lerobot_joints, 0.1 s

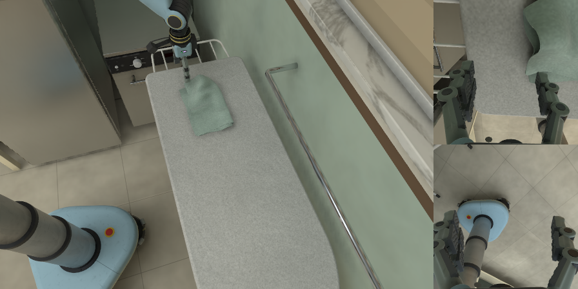R joints 29 0 86 0 -115 0, 517 -242 1055, 1 0 -100, 0 -100 0, 104. L joints -32 70 75 77 -54 29, 213 674 926, -1 3 -100, 71 -70 -3, 76. Torso joints 660. Camera 611 101 1660, -19 44 -88, 89 46 4
{"right_j1.pos": 29.3, "right_j2.pos": 0.0, "right_j3.pos": 85.7, "right_j4.pos": 0.0, "right_j5.pos": -114.5, "right_j6.pos": 0.0, "right_grip.pos": 100, "left_j1.pos": -31.8, "left_j2.pos": 69.7, "left_j3.pos": 75.1, "left_j4.pos": 77.2, "left_j5.pos": -54.3, "left_j6.pos": 29.2, "left_grip.pos": 73, "t1.pos": 660.0}

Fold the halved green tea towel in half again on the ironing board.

{"right_j1.pos": 29.3, "right_j2.pos": 0.0, "right_j3.pos": 85.7, "right_j4.pos": 0.0, "right_j5.pos": -114.5, "right_j6.pos": 0.0, "right_grip.pos": 100, "left_j1.pos": -25.2, "left_j2.pos": 63.8, "left_j3.pos": 69.8, "left_j4.pos": 72.2, "left_j5.pos": -57.5, "left_j6.pos": 24.8, "left_grip.pos": 73, "t1.pos": 659.9}
